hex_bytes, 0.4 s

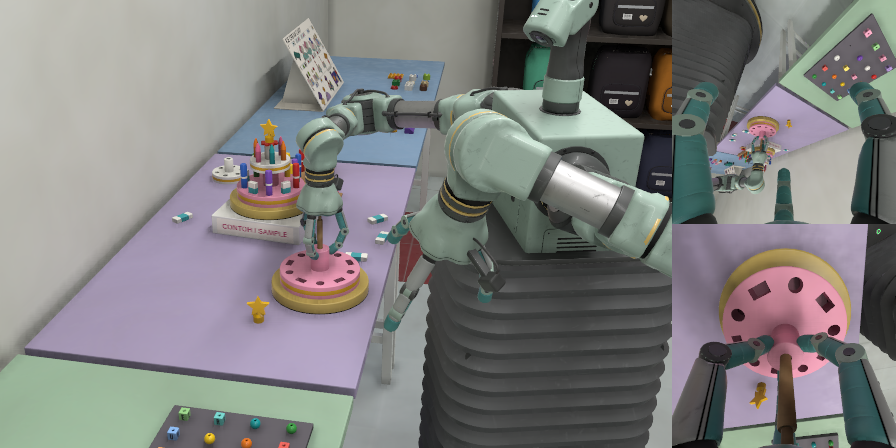R -31 734 1436, 0 100 -1, 58 -1 -81, 31, tips 0 -21 145, 19 13 145, -22 14 146. L 117 489 861, -20 91 38, -55 21 -81, 142, tips 0 82 147, 71 -41 147, -71 -41 147. Base. Camera 831, 0 43 90, 100 -1 0

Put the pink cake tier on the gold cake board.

8027FB803800800800B8F8066D288199A8B28D464A8EA8F5800800800800800800000800800800800800800800800800800800800
